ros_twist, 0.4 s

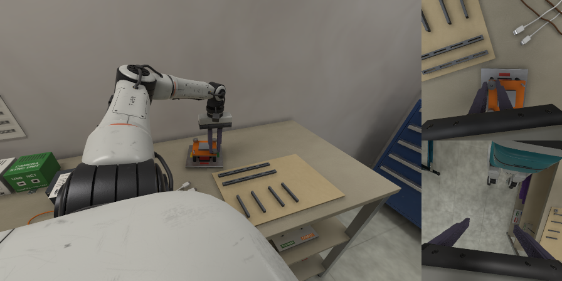R 372 -103 1205, 0 0 -100, 0 100 0, 128. L 337 681 931, 0 0 -100, -98 19 0, 23. Base. Head 70 33. Camera 101 84 1393, 29 79 -54, 94 -34 0

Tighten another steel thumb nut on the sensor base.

right_twist: {linear: {x: 0.000, y: 0.000, z: 0.000}, angular: {x: 0.00, y: 0.00, z: 0.00}}
right_gripper: {position: 0.128}
left_twist: {linear: {x: 0.002, y: 0.002, z: 0.000}, angular: {x: 0.00, y: 0.00, z: -0.82}}
left_gripper: {position: 0.033}
cmd_vel: {linear: {x: 0.000, y: 0.000}, angular: {z: 0.000}}
head: {pan: 0.00, tilt: 0.00}
